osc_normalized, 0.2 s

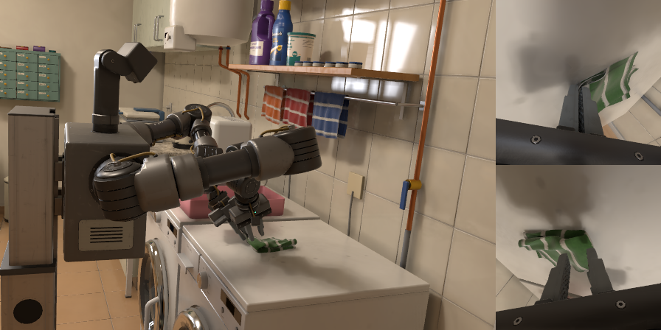R 492 30 915, 40 35 -85, -90 -1 -43, 23. L 494 127 876, 56 -35 -76, 81 2 59, 3. Base. Camera -50 -1242 1375, 36 92 -18, 93 -35 8

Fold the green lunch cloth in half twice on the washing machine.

[0.084, 0.069, 0.017, 0.035, 0.079, 0.011, 0.57, 0.000, 0.000, 0.000, 0.000, 0.000, 0.000, 1.00, 0.000, 0.000, 0.000]
